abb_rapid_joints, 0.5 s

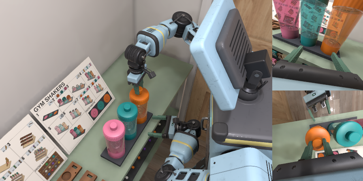R joints 112 44 -98 108 -75 90 77, 406 -196 244, -9 2 -100, 23 97 0, 32. L joints 47 -9 -107 92 -36 -107 -84, 321 -130 56, 97 -4 -22, -4 -100 0, 96. Torso joints 514. Base. Camera 252 588 1106, 14 -66 -74, -98 -21 0
T_ROB_R: MoveAbsJ [112.0,44.1,-97.7,108.4,-75.2,89.8,77.0], vmax, fine, tool0;
T_ROB_R: g_MoveTo 32.4;
T_ROB_L: MoveAbsJ [47.2,-9.0,-106.9,91.9,-36.3,-106.8,-83.6], vmax, fine, tool0;
T_ROB_L: g_MoveTo 96.3;
Set_torso [513.8];
Set_base [0.0,0.0,0.0];

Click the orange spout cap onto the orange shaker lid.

T_ROB_R: MoveAbsJ [110.7,44.0,-99.8,108.6,-76.9,87.3,76.8], vmax, fine, tool0;
T_ROB_R: g_MoveTo 21.4;
T_ROB_L: MoveAbsJ [47.3,-9.0,-106.8,91.8,-36.2,-106.6,-83.5], vmax, fine, tool0;
Set_base [0.0,-0.1,0.0];
